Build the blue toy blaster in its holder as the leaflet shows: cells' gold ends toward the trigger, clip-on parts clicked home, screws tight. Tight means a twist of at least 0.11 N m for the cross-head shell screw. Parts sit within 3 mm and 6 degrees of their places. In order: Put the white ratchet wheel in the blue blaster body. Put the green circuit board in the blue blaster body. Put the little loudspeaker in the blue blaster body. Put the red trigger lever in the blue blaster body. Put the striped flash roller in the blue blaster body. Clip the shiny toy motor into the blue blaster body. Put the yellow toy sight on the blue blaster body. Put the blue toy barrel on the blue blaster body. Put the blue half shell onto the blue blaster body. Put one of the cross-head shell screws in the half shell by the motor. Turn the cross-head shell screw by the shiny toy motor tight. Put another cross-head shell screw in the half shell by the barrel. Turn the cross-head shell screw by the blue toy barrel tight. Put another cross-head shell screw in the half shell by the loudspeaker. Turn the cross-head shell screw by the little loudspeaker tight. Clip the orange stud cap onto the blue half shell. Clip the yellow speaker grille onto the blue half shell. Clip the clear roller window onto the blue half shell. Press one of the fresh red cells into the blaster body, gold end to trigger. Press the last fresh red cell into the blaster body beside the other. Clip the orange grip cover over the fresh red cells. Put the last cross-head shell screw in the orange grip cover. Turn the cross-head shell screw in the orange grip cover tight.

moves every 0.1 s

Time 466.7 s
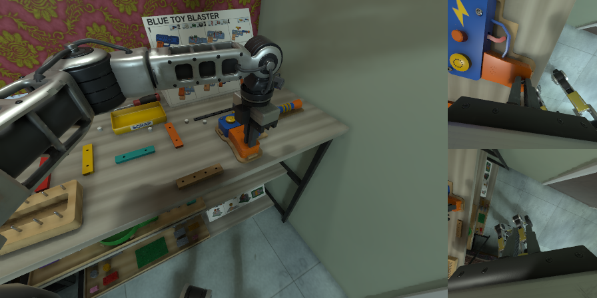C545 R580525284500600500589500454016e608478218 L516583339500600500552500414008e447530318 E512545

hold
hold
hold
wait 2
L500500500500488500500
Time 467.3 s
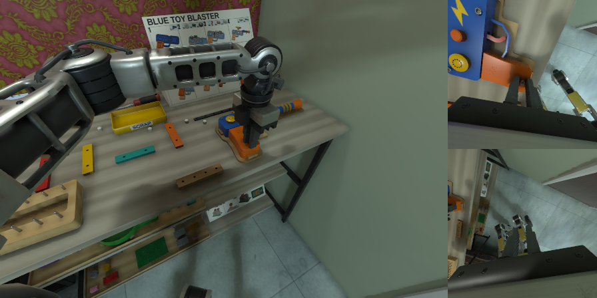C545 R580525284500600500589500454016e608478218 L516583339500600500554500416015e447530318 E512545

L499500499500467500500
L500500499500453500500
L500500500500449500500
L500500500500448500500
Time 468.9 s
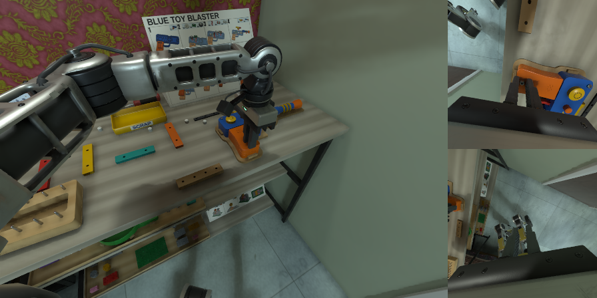C545 R580525284500600500589500454016e608478218 L516583339500600500450500587015e447531318 E512545

L500500500500448500500
L500500500500448500500
L500500500500447500500
L500500500500447500500
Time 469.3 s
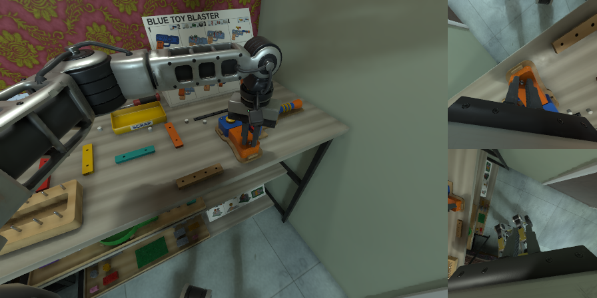C545 R580525284500600500589500454016e608478218 L516583339500600500403500524015e447530318 E512545

L500500500500448500500
L500500500500448500500
L500500500500448500500
L500500500500448500500
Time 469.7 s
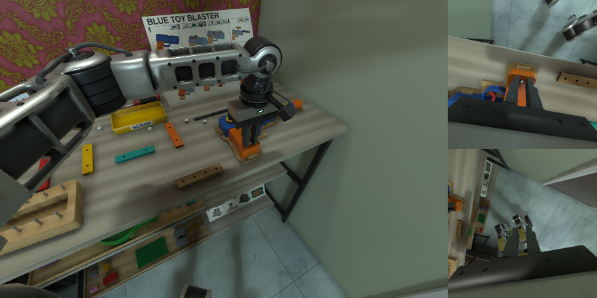C545 R580525284500600500589500454016e608478218 L516583339500600500414500448015e447531318 E512545

L500500500500447500500
L501500500500447500500
L501500500500448500500
L500500500500460500500
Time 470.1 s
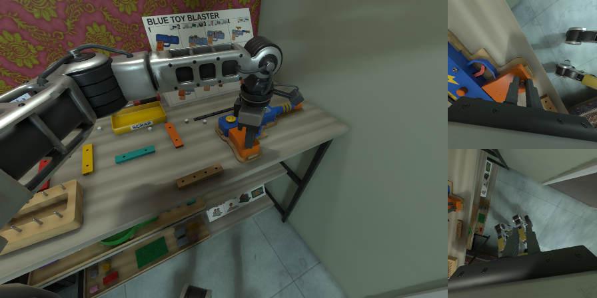C545 R580525284500600500589500454016e608478218 L516583339500600500475500403015e447531318 E512545

L500500500500481500500
L500500500500495500500
hold
hold
L500499500
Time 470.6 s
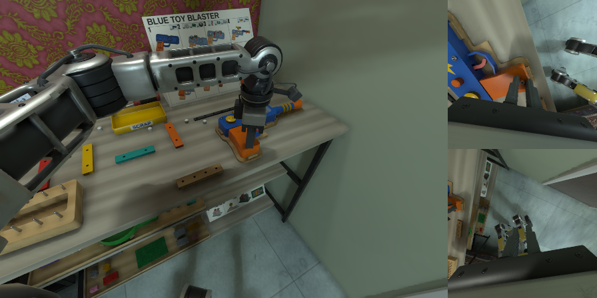C545 R580525284500600500589500454016e608478218 L516583339500600500485500401015e447531318 E512545

L500498500
hold
hold
hold
L500500500500500500496
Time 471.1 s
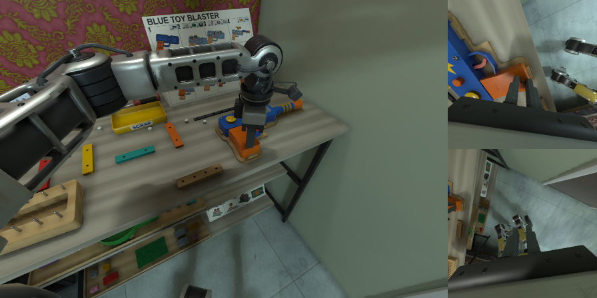C545 R580525284500600500589500454016e608478218 L516582339500600500485500401015e447531318 E512545

hold
L500500500500500500497
hold
L500500500500500500497
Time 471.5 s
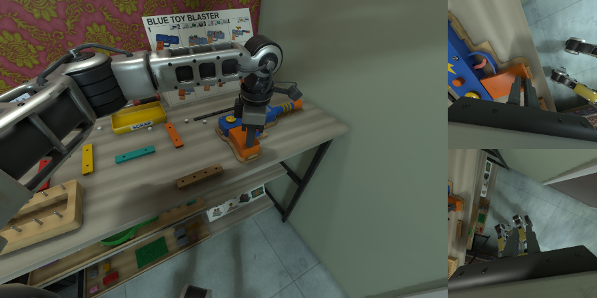C545 R580525284500600500589500454016e608478218 L516582339500600500485500401008e447531318 E512545

hold
hold
hold
L500501499500512500500
L501501500500533500500
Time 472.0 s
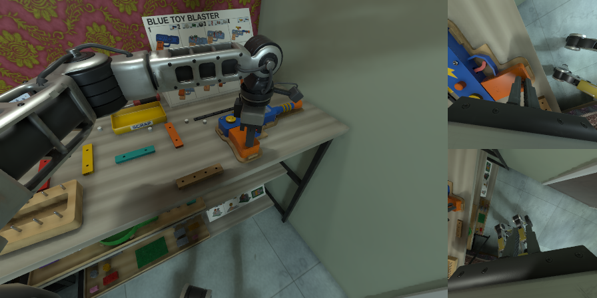C545 R580525284500600500589500454016e608478218 L516582339500600501471501404008e447531318 E512545

L501501500499548500500
L500500500500552500500
L500500500500552500500
L500500499500552500500
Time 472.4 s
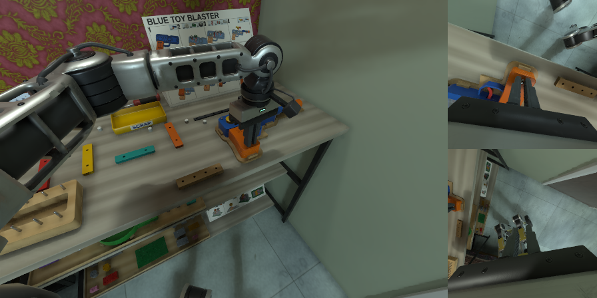C545 R580525284500600500589500454016e608478218 L517582339500600500412500453008e448531318 E512545

L500501499500553500500
L500501500500553500500
L500501500500552500500
L499501500500552500500
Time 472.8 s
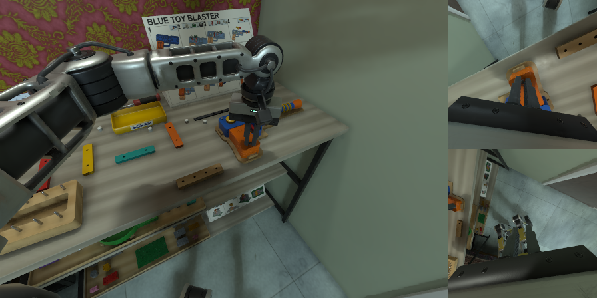C545 R580525284500600500589500454016e608478218 L517583339500600500405500530008e448530318 E512545

L499501500500553500500
L499501500500553500500
L499501500500552500500
L499501500500552500500
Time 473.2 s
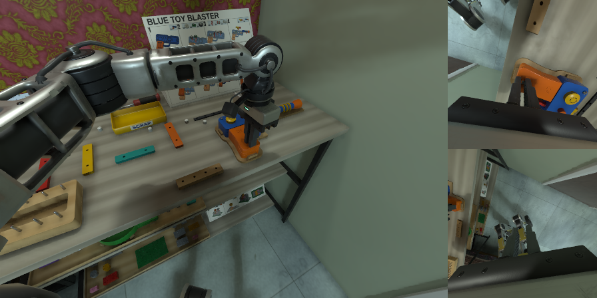C545 R580525284500600500589500454016e608478218 L517583339500600500455500589008e448530318 E512545

L499501500500552500500
L499500500500552500500
L499500500500553501500
L499500500500553500500
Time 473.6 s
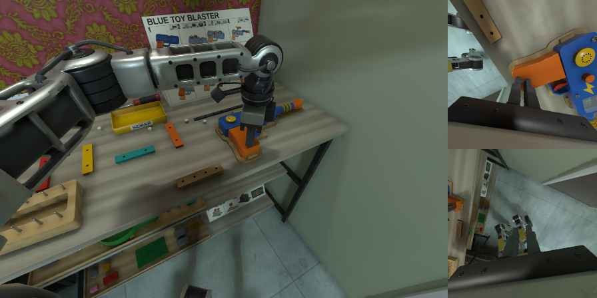C545 R580525284500600500589500454016e608478218 L516583339500600500533500594008e448530318 E512545

L499500500500552500500
L499500500500552500500
L499500500500552500500
L500500500500552500500
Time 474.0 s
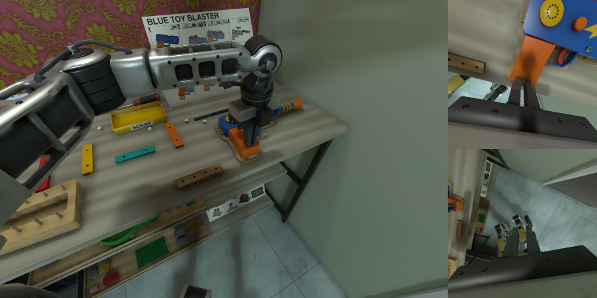C545 R580525284500600500589500454016e608478218 L516583339500600500590500543008e447530318 E512545

L500500500500553500500
L500500500500553500500
L500500500501552500500
L500500500501552500500
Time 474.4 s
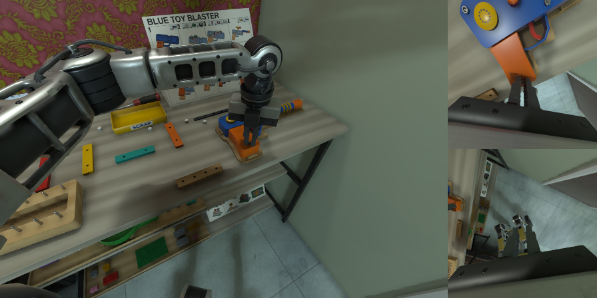C545 R580525284500600500589500454016e608478218 L516583339500600500594500465008e447530318 E512545

L500500500500553500500
L500500500500553500500
L500500500500540500500
L500500500500519501500
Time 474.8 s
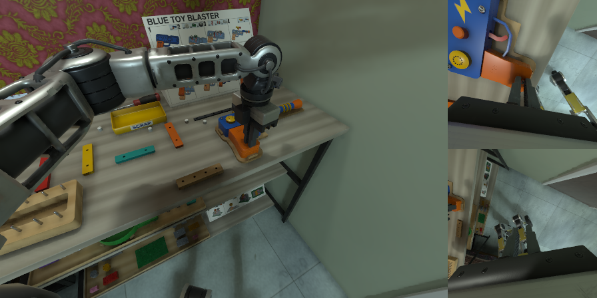C545 R580525284500600500589500454016e608478218 L516583339500600500553500415008e447530318 E512545

hold
hold
L500500500500500500507
hold
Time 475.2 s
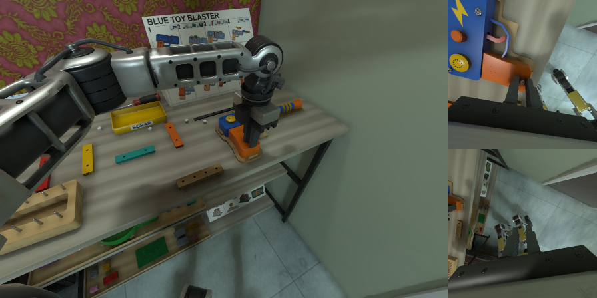C545 R580525284500600500589500454016e608478218 L516583339500600500551500414015e448530318 E512545

hold
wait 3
L500499500500496500500
L500499500500478500500
L500500500500458500500
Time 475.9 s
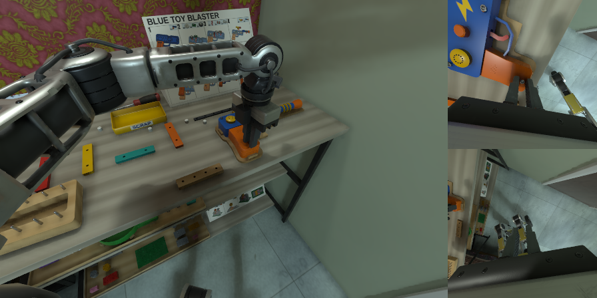C545 R580525284500600500589500454016e608478218 L516582339500600500563500423015e448529318 E512545

L500500500500449500500
L500500500500448500500
L500500500500448500500
L500500500500447500500
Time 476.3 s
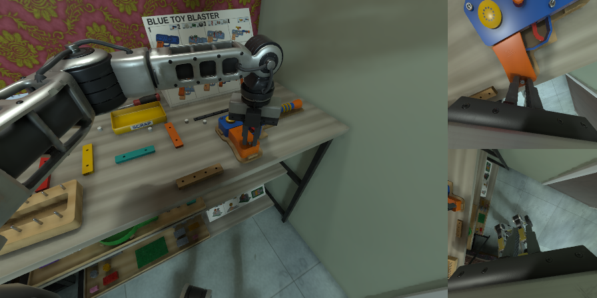C545 R580525284500600500589500454016e608478218 L516582339500600500599500490015e448530318 E512545

L500500500500447500500
L500500500500448500500
L500500500500448500500
L500500500501448500500
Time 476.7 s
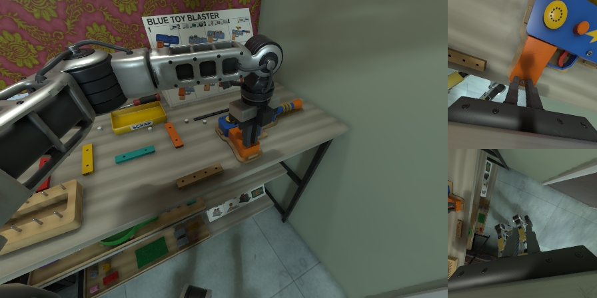C545 R580525284500600500589500454016e608478218 L516582339500600500577500564015e448530318 E512545

L500500500501448500500
L500500500500447500500
L500500500500447500500
L501500500500448500500
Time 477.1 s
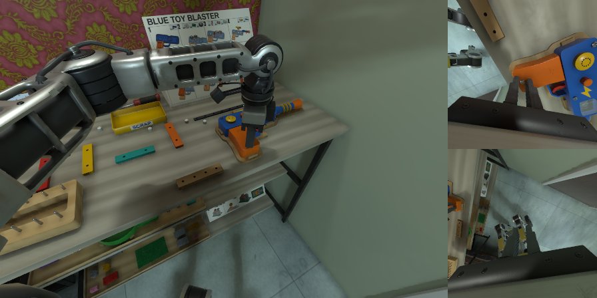C545 R580525284500600500589500454016e608478218 L516582339500600500507500600015e448530318 E512545

L500500500500448500500
L500500500500447500500
L500500500500447500500
L500500500500448500500e499497500
